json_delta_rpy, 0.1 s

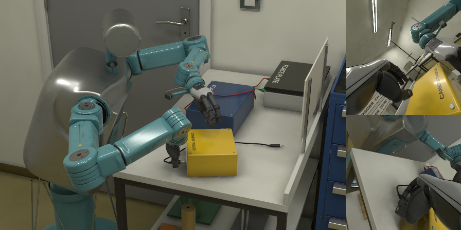R 435 -275 20, 9 2 -100, -19 98 0, 1, tips 19 35 107, 19 56 107, 7 45 62. L 544 -189 132, 42 -50 -75, -32 69 -64, 24, tips 15 -27 124, 21 -66 125, 4 -66 125. Base. Camera 635 -1797 929, -12 89 -43, 99 13 -2

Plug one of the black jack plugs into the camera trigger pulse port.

{"right": {"position": {"x": 1.2, "y": 0.1, "z": 1.0}, "rotation": {"roll": 0.0, "pitch": 0.7, "yaw": 0.0}, "grip": 0.00}}
